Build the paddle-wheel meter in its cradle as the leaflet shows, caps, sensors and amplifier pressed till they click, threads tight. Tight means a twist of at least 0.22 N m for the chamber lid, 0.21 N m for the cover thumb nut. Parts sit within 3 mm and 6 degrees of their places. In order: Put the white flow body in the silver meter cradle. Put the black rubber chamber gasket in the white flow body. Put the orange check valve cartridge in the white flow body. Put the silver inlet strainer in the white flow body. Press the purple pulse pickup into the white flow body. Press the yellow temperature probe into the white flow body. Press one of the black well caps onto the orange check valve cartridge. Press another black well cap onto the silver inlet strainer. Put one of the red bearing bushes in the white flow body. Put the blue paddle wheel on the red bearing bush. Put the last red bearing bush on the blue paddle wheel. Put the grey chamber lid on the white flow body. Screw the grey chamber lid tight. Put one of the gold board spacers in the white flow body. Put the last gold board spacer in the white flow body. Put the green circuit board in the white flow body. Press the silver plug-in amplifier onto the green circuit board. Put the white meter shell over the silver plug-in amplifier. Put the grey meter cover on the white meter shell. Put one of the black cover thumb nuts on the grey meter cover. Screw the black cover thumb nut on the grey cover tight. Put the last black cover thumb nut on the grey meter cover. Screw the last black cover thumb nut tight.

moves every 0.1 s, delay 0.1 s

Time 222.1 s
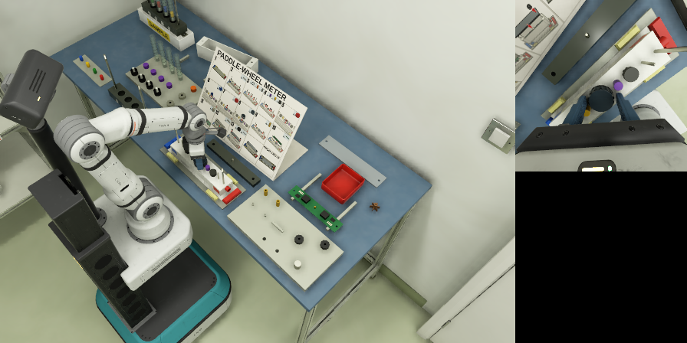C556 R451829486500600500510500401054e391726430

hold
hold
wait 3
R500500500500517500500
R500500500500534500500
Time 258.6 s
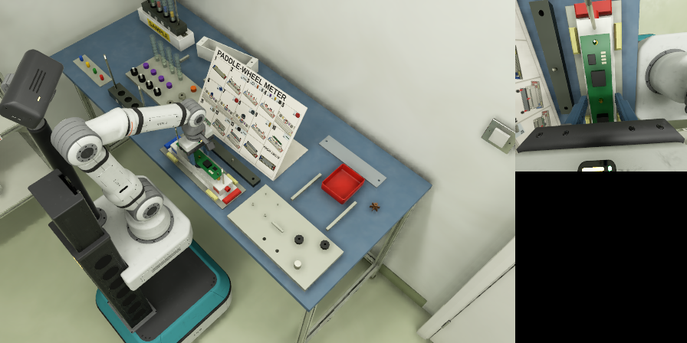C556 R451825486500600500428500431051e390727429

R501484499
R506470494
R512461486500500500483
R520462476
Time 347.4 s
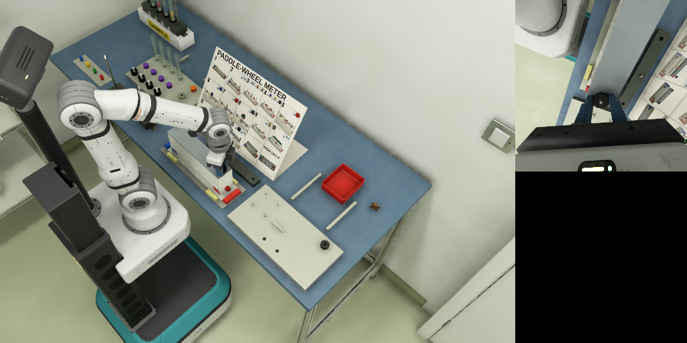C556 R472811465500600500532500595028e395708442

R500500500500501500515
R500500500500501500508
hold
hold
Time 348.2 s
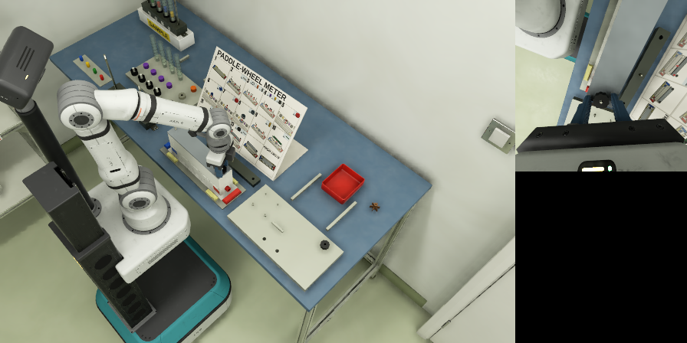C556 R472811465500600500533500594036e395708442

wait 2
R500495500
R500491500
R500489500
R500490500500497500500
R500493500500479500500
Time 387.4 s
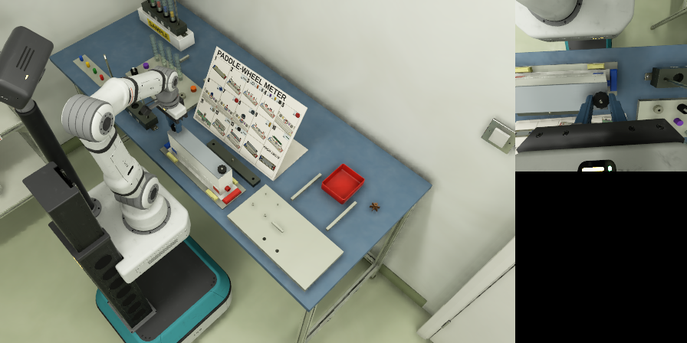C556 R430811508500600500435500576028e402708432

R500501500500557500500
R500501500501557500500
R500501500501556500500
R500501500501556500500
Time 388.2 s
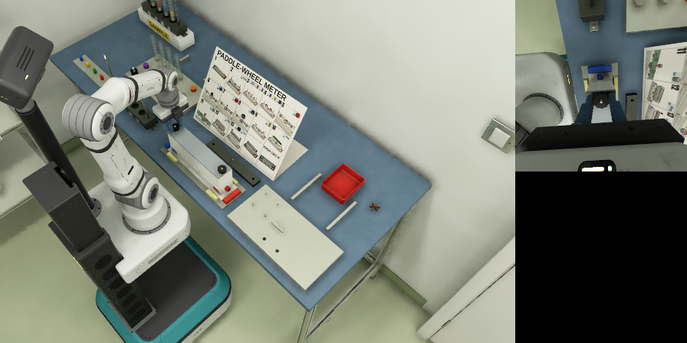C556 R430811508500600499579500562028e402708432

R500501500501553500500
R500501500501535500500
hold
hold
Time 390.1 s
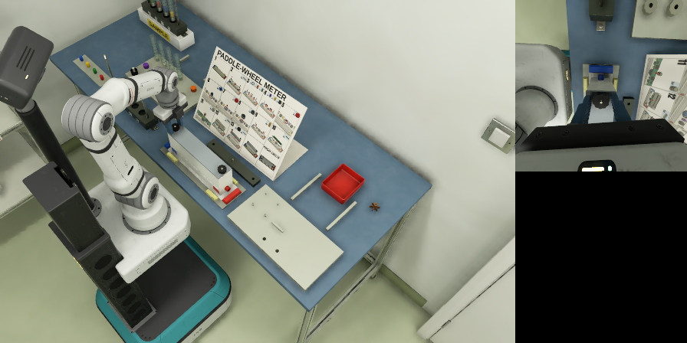C556 R430811508500600501555499584037e402708431

R500500500499447500500
R500500500500447500500
R500500500500448500500
R500499500500448500500
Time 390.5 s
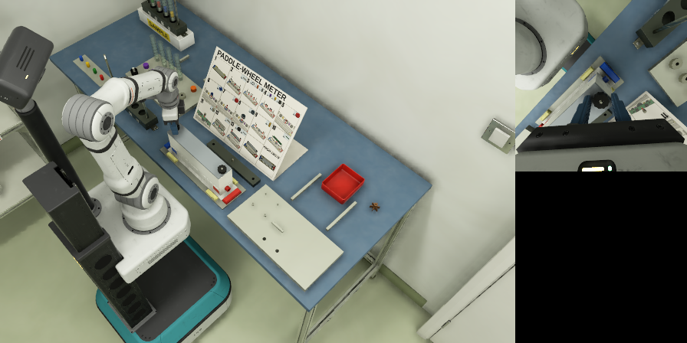C556 R430811508500600500482500598037e402708432

R500500500500447500500
R500500500500447500500
R500500500499447500500
R500500500499448499500
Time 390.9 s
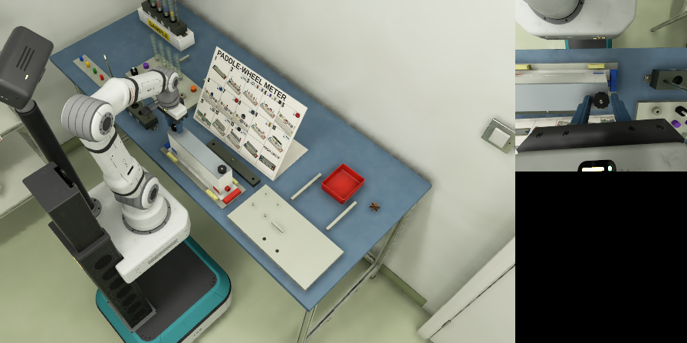C556 R430811508499600500420499560037e402708432

R500500500500448500500
R500500500500447500500
R500500500500447500500
R500500500500447500500
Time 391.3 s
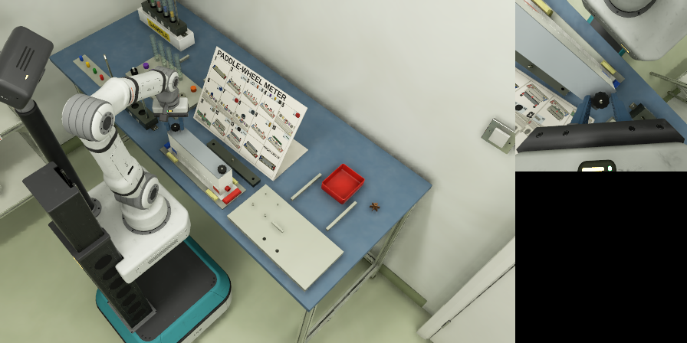C556 R430811508500600500401499489037e402708432

R500499500500459500500
R500499500500479500500
R500500500
hold
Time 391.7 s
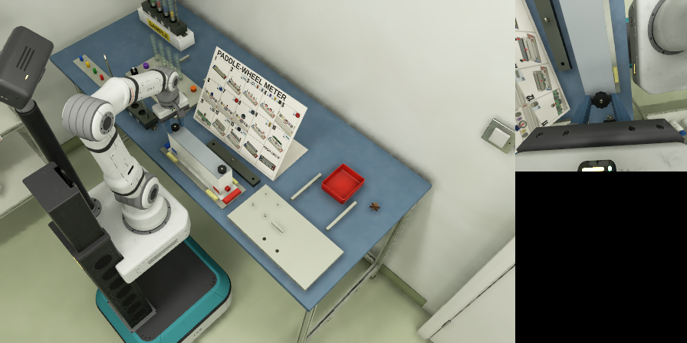C556 R430811508500600500422499438037e402708432

hold
R500500500500500500483
hold
hold
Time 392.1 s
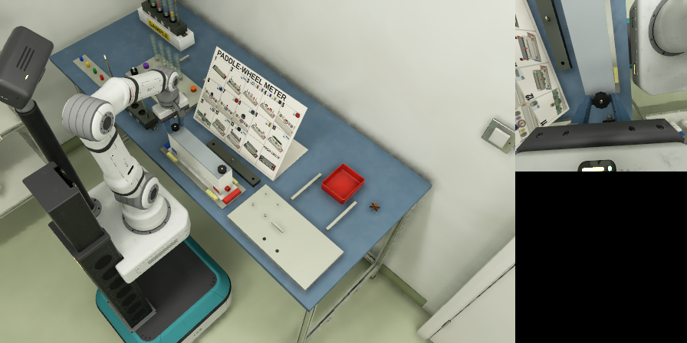C556 R430811508500600500422499437032e402708432

hold
hold
hold
R500500500500522500500
R500500500500544500500
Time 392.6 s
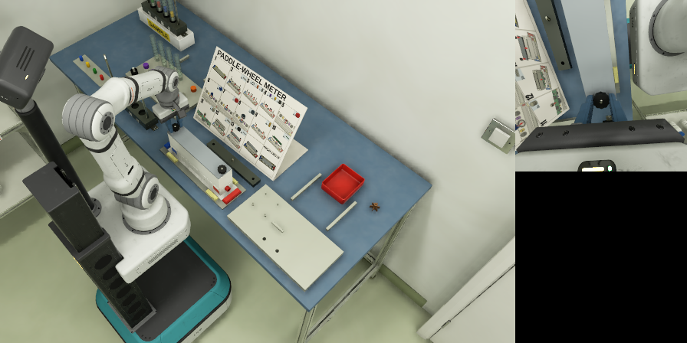C556 R430811508499600500421499439028e402708432

R500500500500555500500
R500500500500555500500
R500500500500555500500
R500500500500555500500
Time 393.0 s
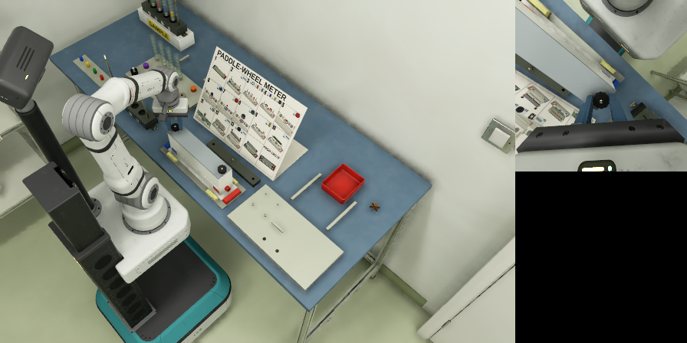C556 R430811508500600500401500511028e402708432

R500500500500555500500
R500500500500556500500
R500500500500556500500
R500500500500555500500
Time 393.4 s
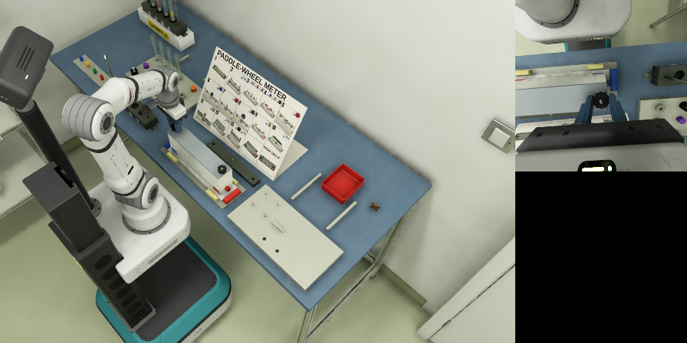C556 R430811508500600500438500579028e402708432

R500500500500555500500
R500500500500553500500
R500500500500542500500
R500500500500530500500
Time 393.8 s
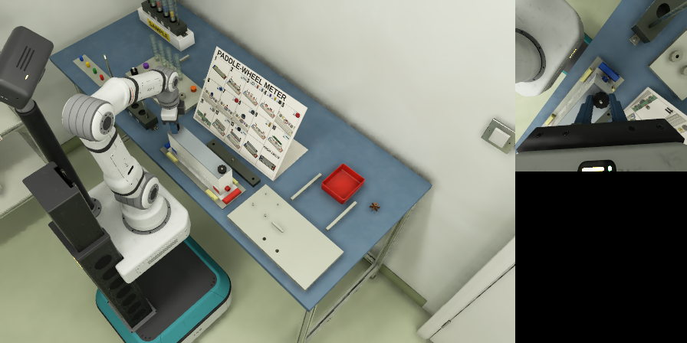C556 R430811508500600500509500600028e402708432

R500500500500524500500
R500500500500522500500
R500500500501522500500
R500500500500521500500
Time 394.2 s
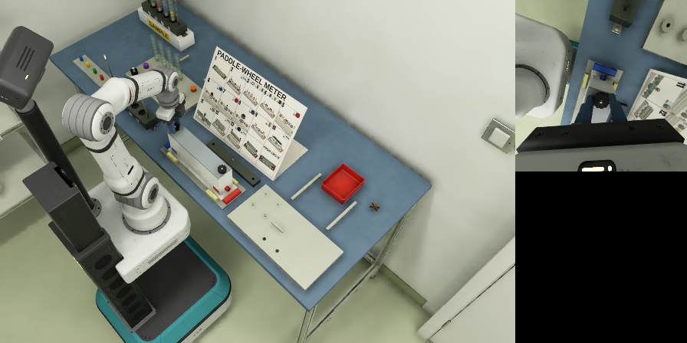C556 R430811508500600500542500591028e402708432

R500500500500516500500
R500500500500511500500
R500500500500508500500
R500500500500508500500
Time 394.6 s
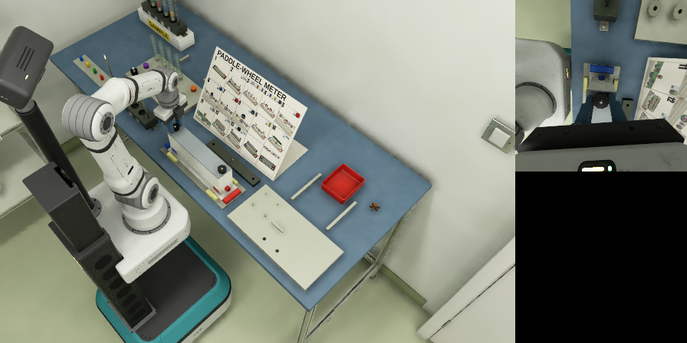C556 R430811508500600500559500580028e402708432

R500500500500508500500
R500500500500508500500
R500500500500508500500
R500500500500508500500
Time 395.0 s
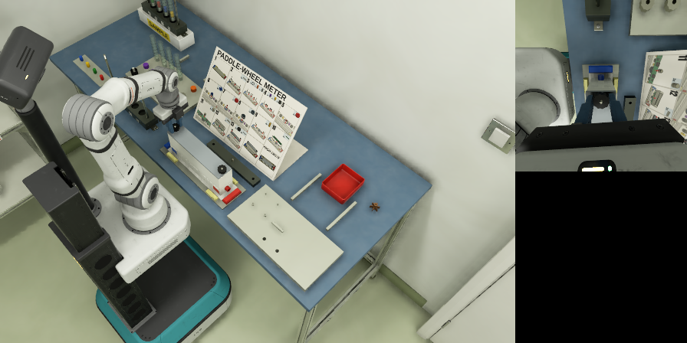C556 R430811508500600500567500574028e402708432

R500500500500498500500
hold
hold
hold
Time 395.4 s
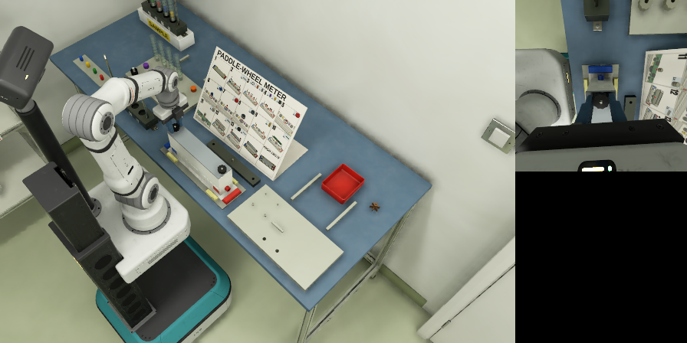C556 R430811508500600500568500574028e402708432

hold
R500500500500502500500
R500500500500504500500
R500500500500504500500
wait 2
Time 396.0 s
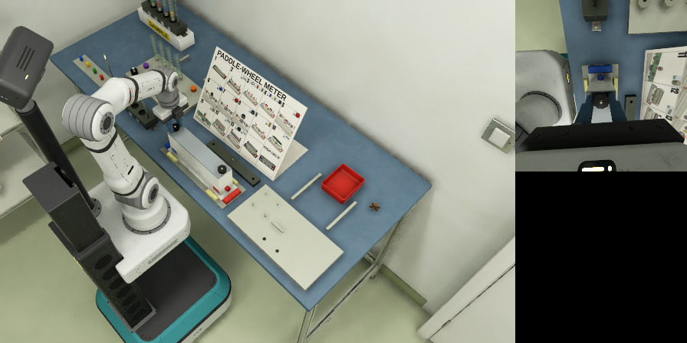C556 R430811508500600500569500572028e402708432

R500500500500506500500
R500500500500509500500
R500500500500507500500
R500500500500504500500
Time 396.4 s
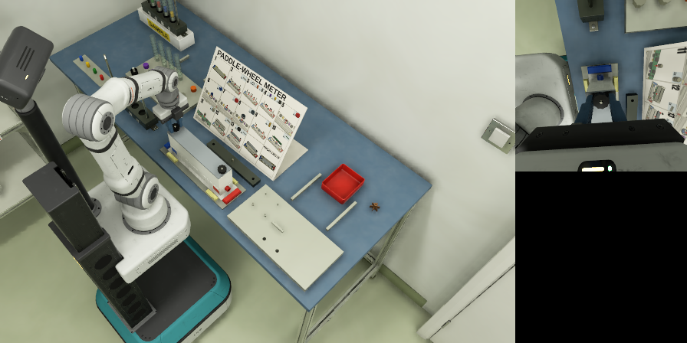C556 R430811508500600500573500568028e402708432

hold
hold
R500500500500501500515
R500500500500501500508
hold
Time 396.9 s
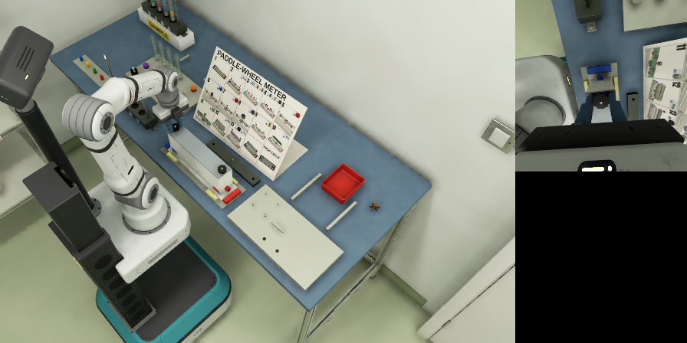C556 R430811508500600500575500566028e402708432

hold
hold
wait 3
R500494500
R500486500500500500534
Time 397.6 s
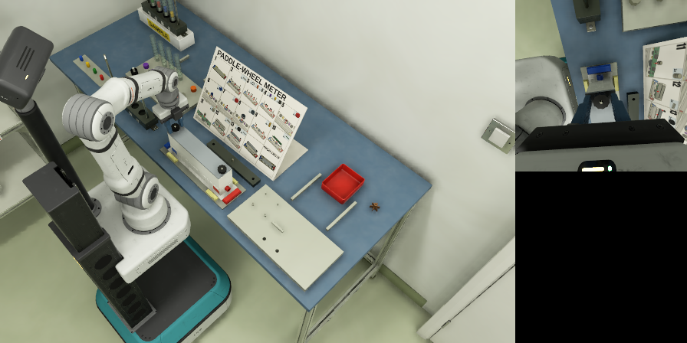C556 R430812508500600500576500565036e402708432

R500474499
R500464499
R500459500
R500460500
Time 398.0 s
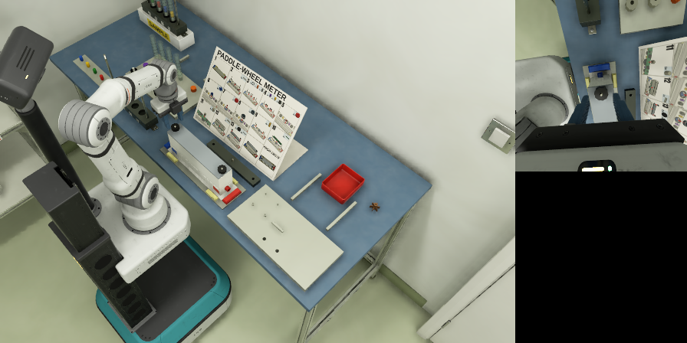C556 R430802508500600500576500565048e401709427

R500470500
R500480500
R500491500
hold
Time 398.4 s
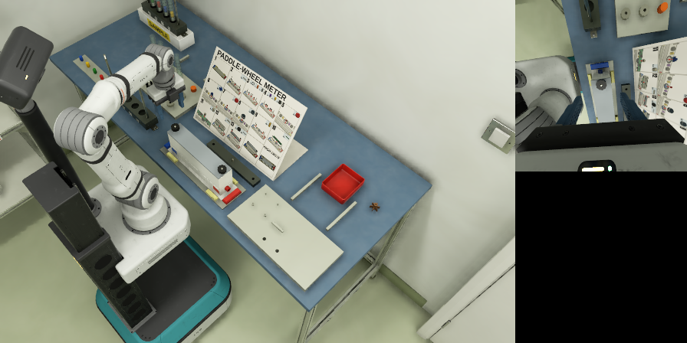C556 R430789508500600500576500565070e399710423

hold
hold
hold
hold
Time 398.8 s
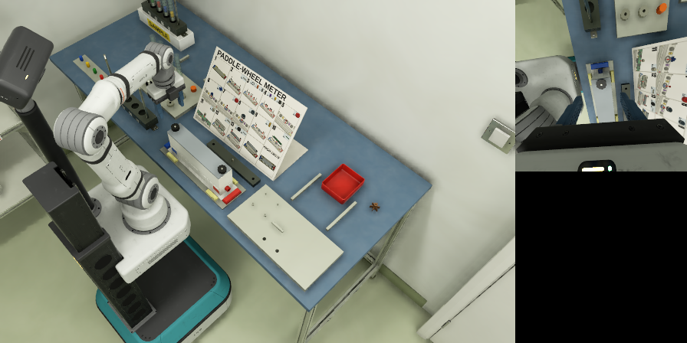C556 R430788508500600500576500565070e399710423

hold
hold
hold
hold
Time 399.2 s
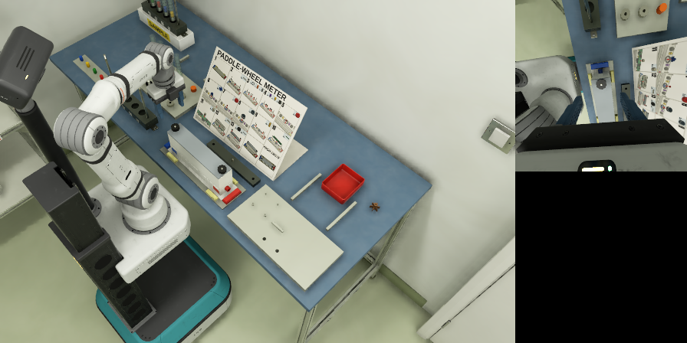C556 R430788508500600500576500565070e399710423

done
